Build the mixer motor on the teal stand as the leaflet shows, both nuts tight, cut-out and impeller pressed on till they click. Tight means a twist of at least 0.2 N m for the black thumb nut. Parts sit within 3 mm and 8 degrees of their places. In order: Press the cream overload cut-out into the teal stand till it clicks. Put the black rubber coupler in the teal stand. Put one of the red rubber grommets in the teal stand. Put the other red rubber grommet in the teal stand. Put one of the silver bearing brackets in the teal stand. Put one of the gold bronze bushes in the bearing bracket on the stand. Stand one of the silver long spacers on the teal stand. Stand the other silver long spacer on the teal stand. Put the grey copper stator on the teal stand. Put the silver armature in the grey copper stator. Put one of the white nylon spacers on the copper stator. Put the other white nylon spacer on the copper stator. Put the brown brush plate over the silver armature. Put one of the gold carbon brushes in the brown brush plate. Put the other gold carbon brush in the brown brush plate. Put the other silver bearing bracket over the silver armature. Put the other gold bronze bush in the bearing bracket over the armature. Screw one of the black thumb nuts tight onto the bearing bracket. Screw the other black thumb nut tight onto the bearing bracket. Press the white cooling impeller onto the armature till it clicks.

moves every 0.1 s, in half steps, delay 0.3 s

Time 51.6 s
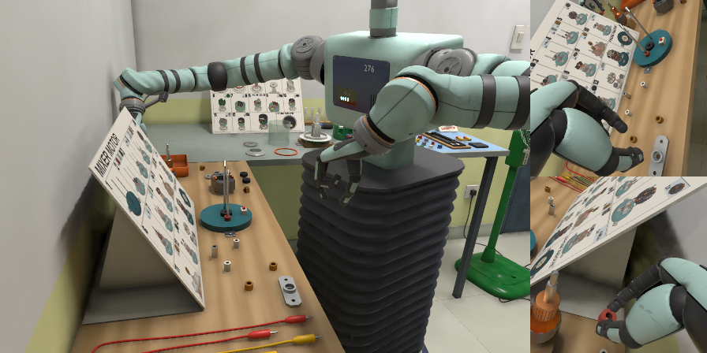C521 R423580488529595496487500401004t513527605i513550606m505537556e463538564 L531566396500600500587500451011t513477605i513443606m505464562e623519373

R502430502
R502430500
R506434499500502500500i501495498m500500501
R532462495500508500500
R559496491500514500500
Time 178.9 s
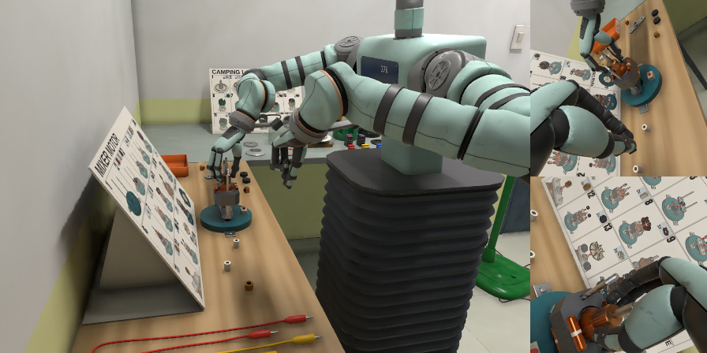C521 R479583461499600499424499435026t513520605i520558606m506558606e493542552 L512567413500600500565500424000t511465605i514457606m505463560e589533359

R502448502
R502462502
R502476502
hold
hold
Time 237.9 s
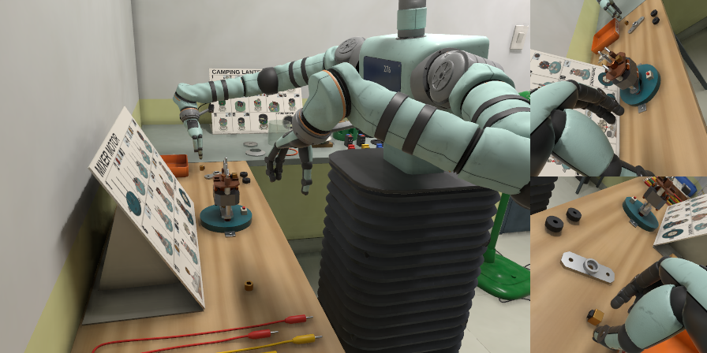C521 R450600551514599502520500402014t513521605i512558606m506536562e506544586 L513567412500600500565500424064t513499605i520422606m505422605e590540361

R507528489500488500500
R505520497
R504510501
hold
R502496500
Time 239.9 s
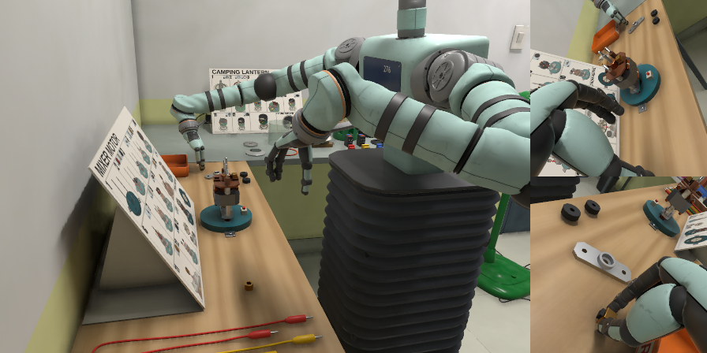C521 R451609547513599505534500406002t513529605i513549606m506537557e503548579 L513567412500600500565500424064t513499605i520422606m505422605e590540361

R521456435
R525458416500504500500
R528460406
R528460404498504500500e488488483
R528460404498506500500
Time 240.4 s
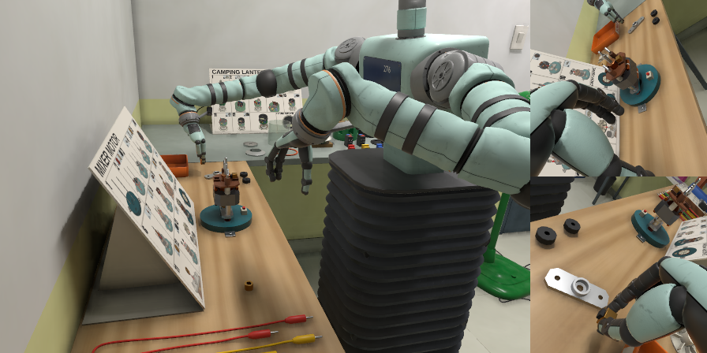C521 R453601540513599505533500406002t513529605i513549606m506537556e504546582 L513567412500600500565500424064t513499605i520422606m505422605e590540361

R528460404
R528462406498504500500
R528462406498506498500
R528460404
R528460404498504500500
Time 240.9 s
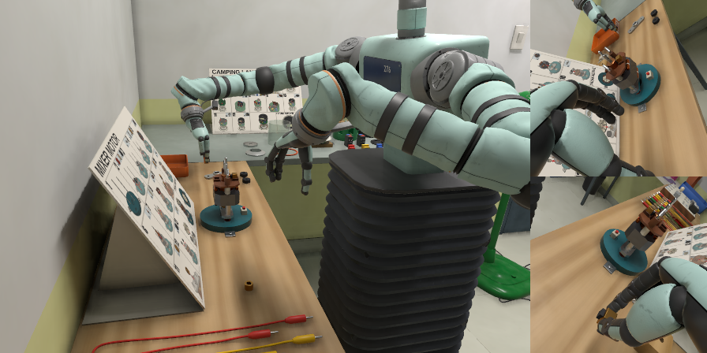C521 R461589510513599505529501404002t513529605i513549606m506537556e501543578 L513567412500600500565500424064t513499605i520422606m505422605e590540361

R528460406500504502500
R527460408500504502500
R528460406498504500500
R527460408498504500500
R526466412498504502500
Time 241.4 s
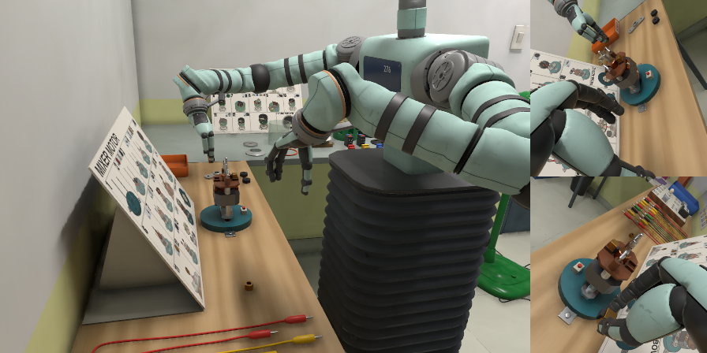C521 R467580486514599504525501403002t513529605i513549606m506537556e496540564 L513567412500600500565500424064t513499605i520422606m505422605e590540361

R521496435498504502500
R512526464
R505534487
R504526501
R501514504
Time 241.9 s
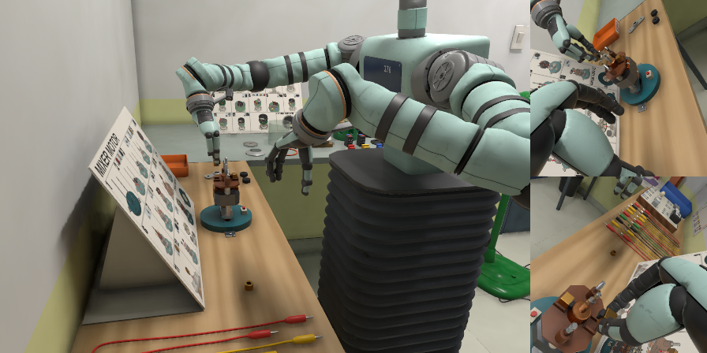C521 R473573461514599504522500402002t513529605i513549606m506537556e494536547 L513567412500600501565500424064t513499605i520422606m505422605e590540361

hold
hold
hold
R503498503498502498500
R503498505495502495500t502507498m500501499
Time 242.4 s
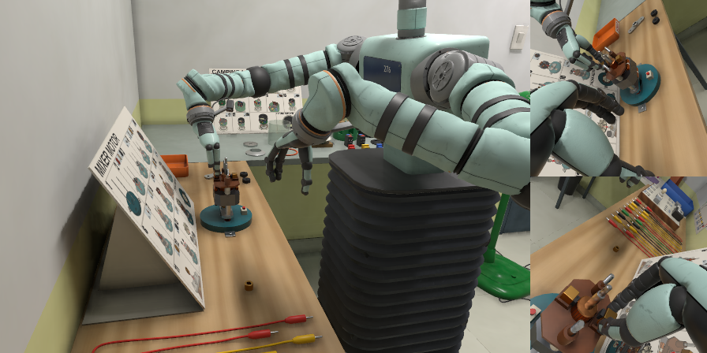C521 R474580460514599503521500402002t513529605i513549606m506537556e495540545 L513567412500600501565500424064t513499605i520422606m505422605e590540361

R503498505
R502498502
hold
R502500502
R503504503
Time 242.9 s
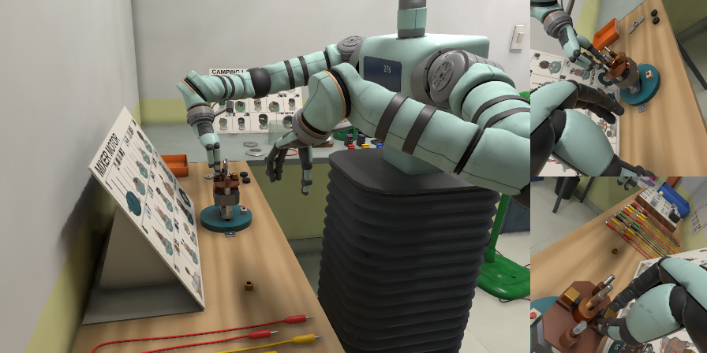C521 R474580460516599501520497402002t513529605i513549606m506537556e495541545 L513567412500600501565500424064t513499605i520422606m505422605e590540361

R503506503
hold
hold
hold
hold
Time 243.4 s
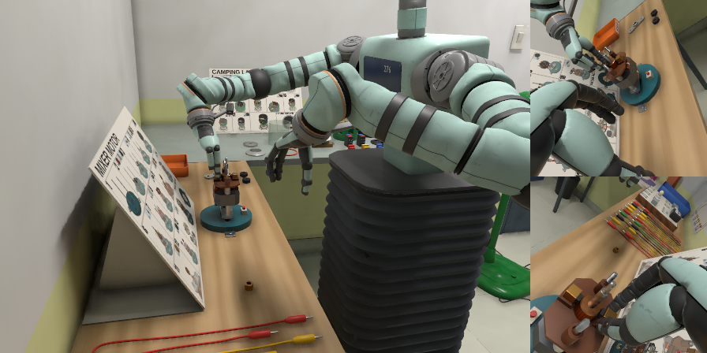C521 R474582460516599501520497402002t513529605i513549606m506538556e495541545 L513567412500600501565500424064t513499605i520422606m505422605e590540361

hold
R502500502
Rt500505499i500494499
R502500502t500502500i500498500
Rt500499500i500501500
Rt500499500
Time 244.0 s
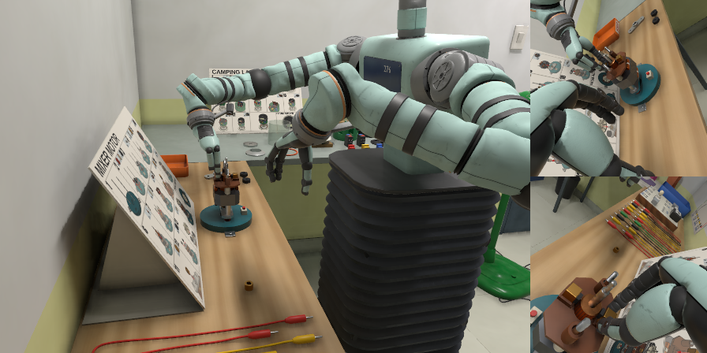C521 R474582460516599501520497402002t513529605i513549606m506538556e495542545 L513567412500600501565500424064t513499605i520422606m505422605e590540361

Rt500498499i500502499
Rt500498500i500503500
Rt501496500i500505500
hold
Rt500498500i500502500m500500502
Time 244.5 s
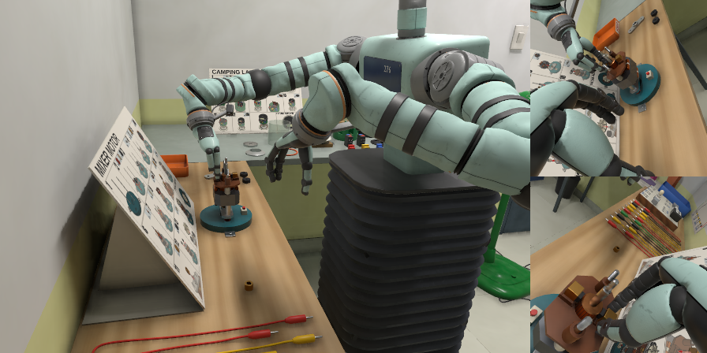C521 R474582460516599501520497402005t513527605i513551606m506538556e495542545 L513567412500600501565500424064t513499605i520422606m505422605e590540361

Rt499500500m500501503
R502494502
R502486502i499499500m500500502
R502476502m500500502
R502472500i500499499
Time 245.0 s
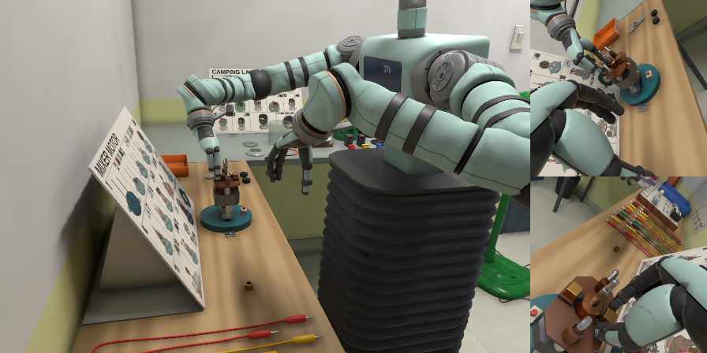C521 R474582460516599501520497402010t513524605i513555606m506538557e495542545 L513567412500600501565500424064t513499605i520422606m505422605e590540361

R502474502m499500502
R502484502
R502492502
Rm500499501
hold
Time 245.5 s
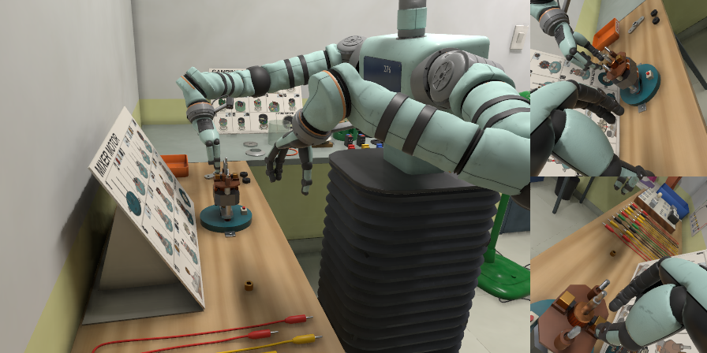C521 R474577459516599501520497402009t513524605i513554605m506538560e494539545 L513567412500600501565500424064t513499605i520422606m505422605e590540361

hold
Rm500499501
hold
R501498504
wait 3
Rt500499500i500502501
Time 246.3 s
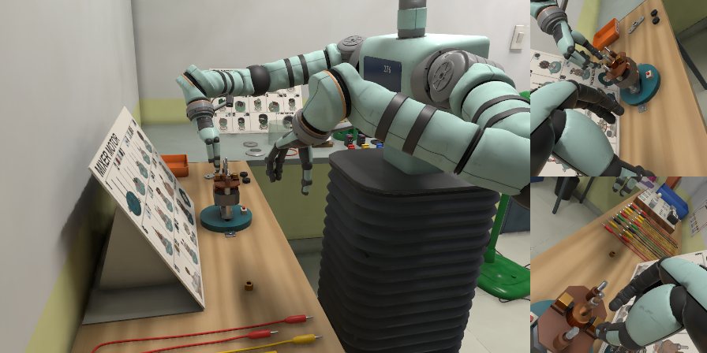C521 R474577460516599501520497402009t513524605i513554605m505536563e494539545 L513567412500600501565500424064t513499605i520422606m505422605e590540361

Rt500492501i500511502m500501509
Rt500480501i501522502m499510527
Rt500471499i503529499m499533540
Rt500472497i506524497m498549532
Ri506515497m501540516
Rt500491498m502527503
hold
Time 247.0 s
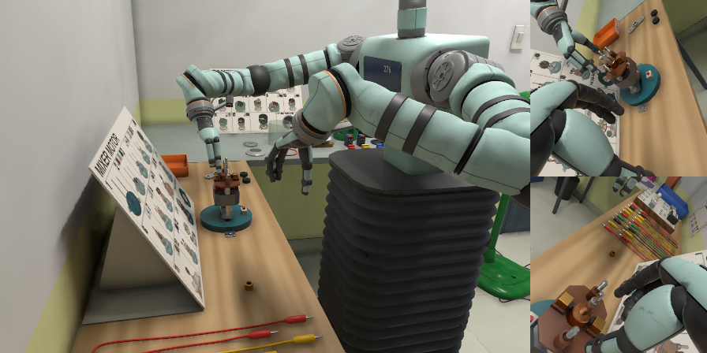C521 R474577460516599501520497402051t513503606i515579607m504553597e494539546 L513567412500600501565500424064t513499605i520422606m505422605e590540361

hold
hold
R503482503
R503462503e494474501
R503442507
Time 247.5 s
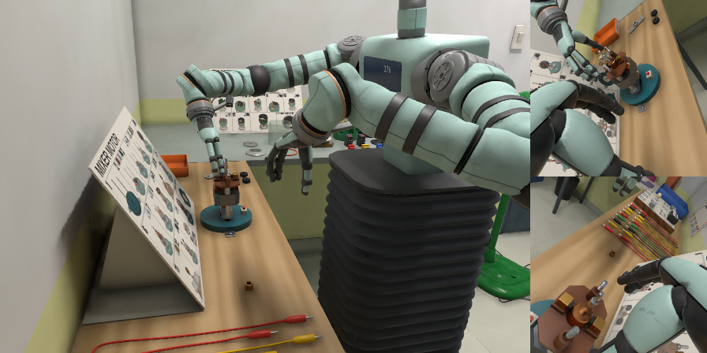C521 R474577460516599501520497402081t513490603i520589604m506589605e494539546 L513567412500600501565500424064t513499605i520422606m505422605e590540361

R501432515500498500500t500508501i500497501m500497500
R496456536500494502500t500513501i500492501m500492500
R492490560499490504500t500516501i500489501m500488500
R490520578499488504500t500513500i500488500m500488500
R488538590499486504500t500513500i500489500m500488500
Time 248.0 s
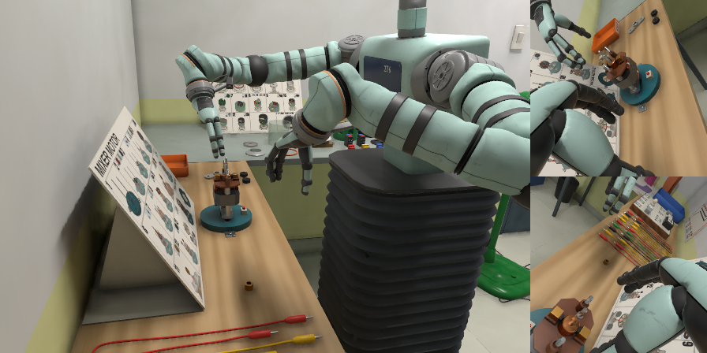C521 R474565462516599501522498402081t513493604i520588605m506588605e493532547 L513567412500600501565501424064t513499605i520422606m505422605e590540361

R489544594499486504500t500508500i500489500m500488500
R489544592499486504500t500507500i500489500m500488500
R487546591499484504500i500501500m500499500
R489546592499484504500t500508500i500500499m500500499
R489546592499486506500t500502500i500496500m500496500
